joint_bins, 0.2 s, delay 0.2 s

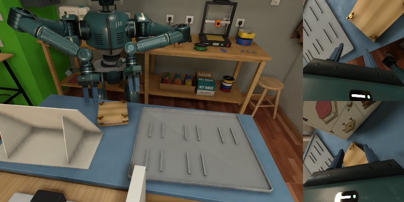R joints 117 30 -126 111 -107 57 138, 514 -126 128, 48 -2 -88, -68 -63 -37, 60. L joints 97 34 -102 121 -118 78 21, 454 90 125, 47 -2 -88, -83 -34 -44, 60. Torso joints 376. Base. Camera 1229 -26 620, -78 21 -59, 25 97 3

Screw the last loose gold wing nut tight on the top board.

130 136 127 147 100 138 100 138 118 138 136 140 102 137 195 139 128 128 128 128
